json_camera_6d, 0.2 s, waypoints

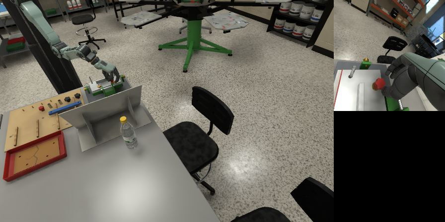R -394 -229 1327, 7 71 70, 99 6 -16, 37, tips 20 26 149, 31 81 150, 8 82 150, -14 52 67. Base. Camera 1747, -7 -70 -71
{"arm": {"position": [-0.394, -0.229, 1.327], "rotation": [0.158, -0.702, 0.695, 0.985, 0.063, -0.160], "gripper": 0.037, "thumb": [0.020, 0.026, 0.149], "index": [0.031, 0.081, 0.150], "middle": [0.008, 0.082, 0.150], "ring": [-0.014, 0.052, 0.067]}, "base": [0.000, 0.000, 0.000]}

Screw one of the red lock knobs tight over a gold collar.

{"arm": {"position": [-0.393, -0.231, 1.330], "rotation": [0.162, -0.704, 0.691, 0.984, 0.067, -0.163], "gripper": 0.034, "thumb": [0.028, 0.029, 0.149], "index": [0.031, 0.081, 0.150], "middle": [0.008, 0.082, 0.150], "ring": [-0.014, 0.052, 0.067]}, "base": [0.000, 0.000, 0.000]}
